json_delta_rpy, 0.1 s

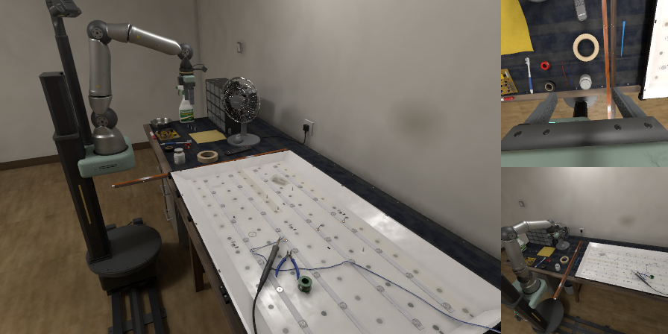R 439 -90 330, 0 0 -100, 0 -100 0, 94. Base. Camera 100 -1556 677, 38 82 -44, 91 -42 0

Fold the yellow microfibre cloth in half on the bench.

{"arm": {"position": {"x": 6.1, "y": 16.5, "z": -14.5}, "rotation": {"roll": 0.0, "pitch": 0.0, "yaw": 0.5}, "grip": 0.76}}
